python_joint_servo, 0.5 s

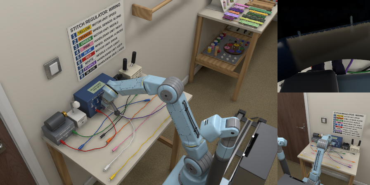R joints 9 25 18 93 -29 47 5, 643 38 886, 40 0 -91, 0 -100 0, 11. Torso joints 310. Base. Camera -134 749 1939, 44 -59 -67, -80 -59 -1
arm.servo_j([0.151, 0.437, 0.320, 1.626, -0.499, 0.814, 0.087])
arm.gripper.move(0.011)
torso.move(0.310)
base.move(0.000, 0.000, 0.000)

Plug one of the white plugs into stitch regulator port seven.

arm.servo_j([0.146, 0.455, 0.317, 1.594, -0.504, 0.828, 0.081])
arm.gripper.move(0.000)
